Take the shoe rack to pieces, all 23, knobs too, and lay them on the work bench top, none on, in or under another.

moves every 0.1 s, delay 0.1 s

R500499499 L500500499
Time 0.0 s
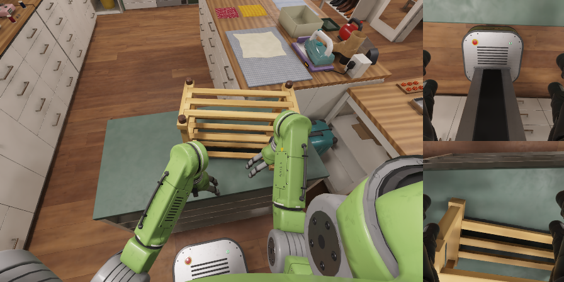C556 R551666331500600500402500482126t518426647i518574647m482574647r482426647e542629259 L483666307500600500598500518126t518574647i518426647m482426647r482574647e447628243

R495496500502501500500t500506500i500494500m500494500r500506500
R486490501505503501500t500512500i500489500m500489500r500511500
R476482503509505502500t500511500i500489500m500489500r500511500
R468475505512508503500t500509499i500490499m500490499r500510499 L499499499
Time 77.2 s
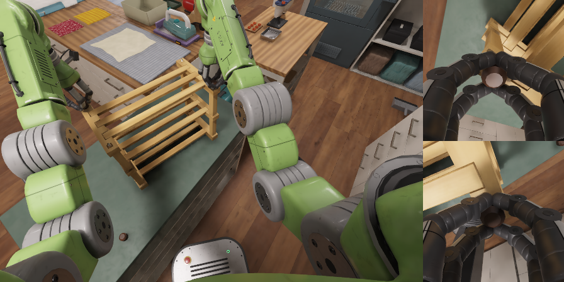C557 R499615391500600500594500534000t519493645i518506646m482506646r482494647e522575320 L390615365500600500596499473000t519508646i518496646m482493646r482504646e419580299

hold
R502499498500502500500t499504498i500490495m500491495r500512494 L502498498500502500500t500495497i500510495m500510495r500489494
R502499498500504500500t499498500i500499498m500500498r500502497 L502498498500504500500t500501499i500500498m500502498r500499498
Rt499491501i500510500m500509500r500491499 Lt500508501i500489500m500492500r500510500
Rt500489502i500513501m500512501r500487500 Lt500510502i500486501m500488501r500514501
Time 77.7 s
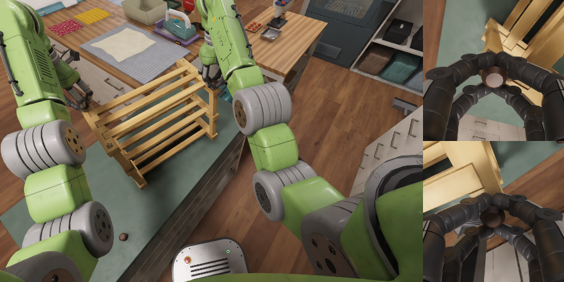C557 R499615391500600499595500530007t518487645i518510646m482510645r482490645e523575320 L390615365501600499595499469007t519513646i518490646m482489645r482509646e419580299

Rt500490502i500514501m500512502r500487501 L501498498t499510502i500486502r500515501
R501499498501504500500t500495501i500508501m500507501r500491501 L501499498501504500500t500505501i500491501m500493501r500509501
R501500498500522500500t500499500i500502500r500497500 L501500498501522500500t500501500i500497500m500498500r500503500
R501500498500542500500r500501500 L501500498500542500500r500499500
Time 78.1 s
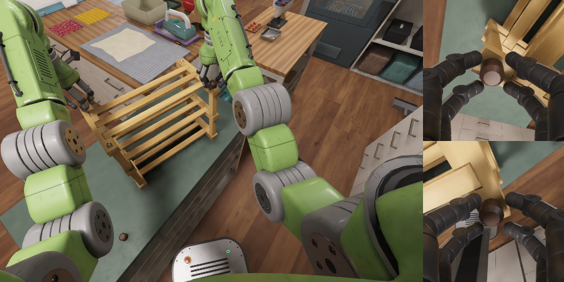C557 R499615391500600500600500509023t519480647i518520647m482519647r482480646e522576320 L390615365501600500586500449024t519519647i518480647m482481647r482520647e419580299

R501499499500552500500 L501499499500552500500i500501500
R501499499500554500500m500499500e498506505 L501498499500554500500i500501500e500494501
R501499499500554500500e499501503 L501498498500554501500e499498503
R501499498500554500500e499499502 L501499498500554500500e500501502
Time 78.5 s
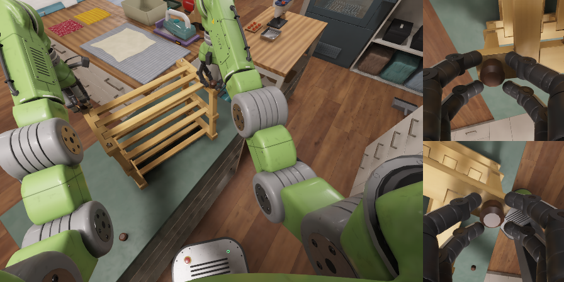C557 R499615391500600500582500443023t519481647i518519647m482519647r482481646e522578321 L390615365500600500534500406022t519519647i518481647m482481646r482519647e419577298

R501499498500554500500e500499502 L501499498500554500500e499501503
R501499498500554500500e500499502 L501499499500553500500e498501503
R501499498500554500500 L502500499500554500500
R501500499500554500500e499502504 L502500499500554500500e500497502
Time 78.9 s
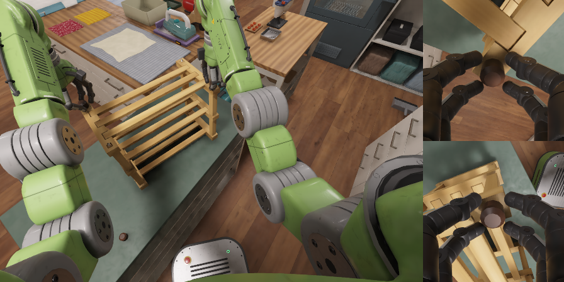C557 R499615391500600500517500401023t519481647i518519647m482519647r482481646e522579321 L390615365500600500456500410022t519519647i518481647m482481646r482519647e420577298

R502500499500554500500e500499502 L501499498500554500500e500500502
R501499498500554500500e500497502 L501499498500554500500e499502502
R501499498500554500500 L501499498500554500500
R501499498500554501500e500502504 L501498498500554500500e500498502
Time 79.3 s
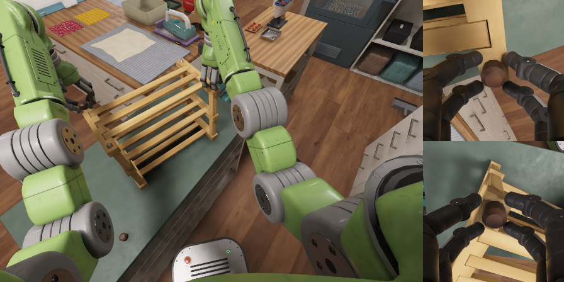C557 R499616391500600500441500419023t519481647i518519647m482519647r482481646e522579321 L390616365500600500405500468022t519519647i518481647m482481646r482519647e420577298

R501499499500554501500e500498502 L501498499500554500500e499501503
R502499499500554500500e500497502 L501499499500554500500e499503504
R501499499500554500500e499498502 L501499499501554500500e499503503
R501499498500554500500 L501499498501554500500
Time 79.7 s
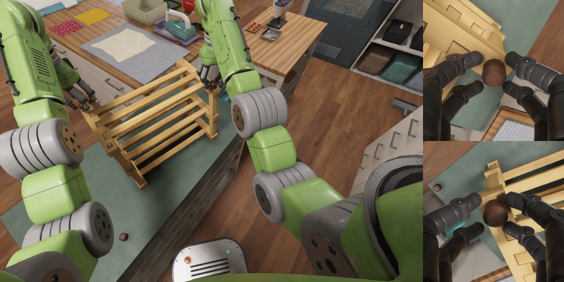C557 R499616391500600500401500485023t519481647i518519646m482519647r482481646e522579321 L390616365500600500411500546022t519519647i518481647m482481646r482519647e419578298

R501499498500554500500e499501503 L501499498500554500500e500499502
R501499498500554500500e500499502 L501499498500554500500e499502504
R501499498500554501500e500498502 L502499498500554500500e499504503
R501499499500554501500 L501499498501554500500
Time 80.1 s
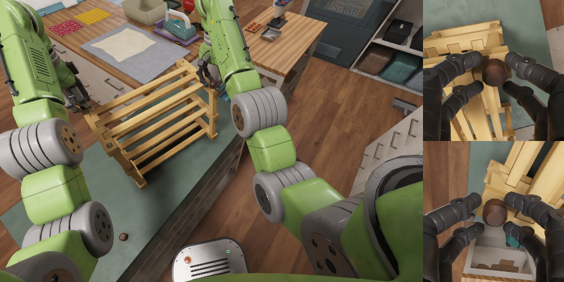C557 R499615391500600500420500560023t519481647i518519647m482519647r482481646e522578321 L390615365500600500470500596022t519519647i518481647m482481646r482519647e419577298

R502500499500554500500e500502504 L501499499501554500500e500498502
R502499498500554500500e500498502 L501499499500554500500e499501502
R501500498500554500500e500498501 L502499498500554501500e499503504
R501500498500554500500e500501502 L501499498500554500500e500503503
